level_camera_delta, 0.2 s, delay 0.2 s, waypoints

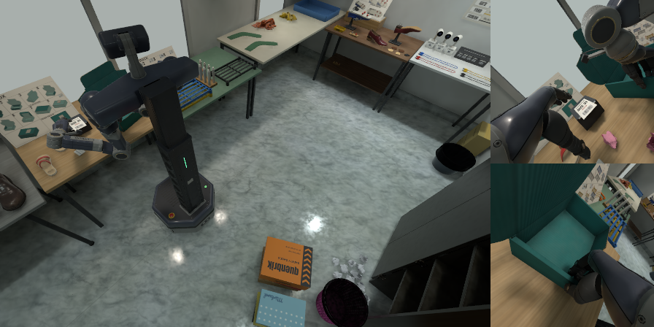R -834 1131 1148, -6 99 -14, 41 15 90, 4, tips 16 36 124, 22 55 125, 4 55 124, -12 55 122, -27 52 109. L -976 1022 960, -20 86 46, 35 50 -79, 96, tips 15 12 123, 21 -106 124, 4 -106 125, -13 -107 122, -28 -104 102. Base. Camera 1976, 4 80 59, 100 -5 0

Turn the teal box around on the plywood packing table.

R460502512500537501496t504536481i498482491m501492496r501495498l500499499 L501500501500500500500 B500500500
